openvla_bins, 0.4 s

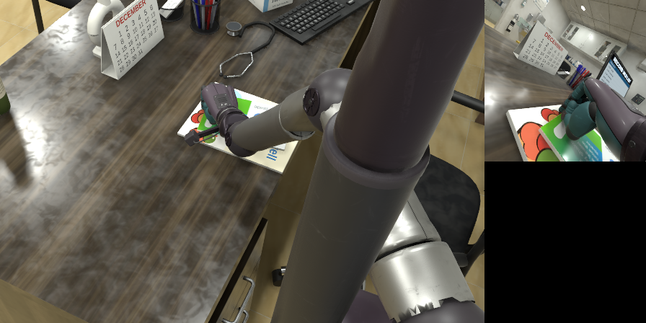R -92 -137 1263, -27 8 96, -23 -97 2, 0, tips 21 44 80, 17 47 124, 6 44 74, -10 41 66, -22 39 59. Camera 896, 8 -65 -76

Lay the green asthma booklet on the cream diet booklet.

128 117 117 128 128 128 0 128 128 128 128 128 128 128 128 128 128 128 128 128 128 128
